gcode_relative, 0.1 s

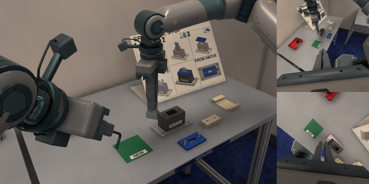R 550 -194 141, 0 0 -100, 28 -96 0, 12. L 437 105 284, 18 -68 -71, -97 -26 0, 4. Base. Camera 122 359 586, 57 -65 -49, -77 -64 -5

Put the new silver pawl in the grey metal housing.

T1 G91 G1 X-1.9 Y-17.8 Z0.1 A0.1 B0.0 C10.4 S0.0
T2 G91 G1 X0.0 Y0.0 Z0.0 A0.0 B0.0 C0.0 S0.0
